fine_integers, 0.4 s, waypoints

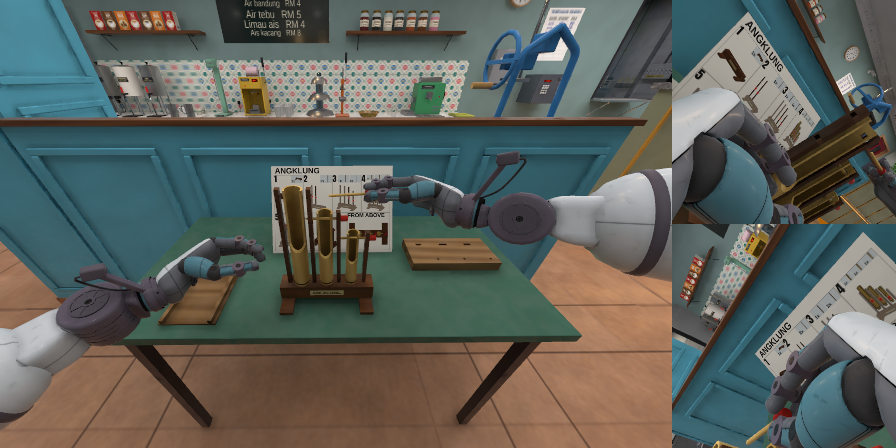R 697 -79 313, 1 100 -7, 99 -2 -17, 2, tips 22 48 153, 34 70 154, 9 70 155. L 618 176 203, 1 -100 0, -100 -1 0, 20, tips 21 -38 153, 30 -78 154, 5 -78 155. Base. Head 0 33. Camera 264 1 520, 84 0 -55, 0 -100 0
69732,-7871,31334,-13410,-11219,-10595,193,2165,4777,15297,3410,7027,15447,912,6993,15455,61781,17615,20309,12193,-12096,12174,1989,2108,-3774,15303,2988,-7805,15417,539,-7799,15466,0,0,0,11,5777

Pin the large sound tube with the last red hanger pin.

69066,-6140,30999,-13011,-10787,-10788,0,2246,5807,14974,3312,6574,15308,886,6612,15264,61795,17582,20269,12204,-12095,12173,1994,2100,-3783,15302,2986,-7852,15422,537,-7803,15467,-7,-5,0,18,5782
